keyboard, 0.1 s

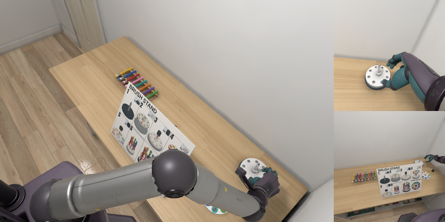R 358 877 367, 4 84 54, 90 -26 34, 43, tips 15 18 124, 24 76 125, 6 76 126, -10 40 66, -22 39 59. Base. Camera 1836, 0 79 62, 100 0 0

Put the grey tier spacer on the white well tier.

> a7 f5 s17 i4 e8 j1
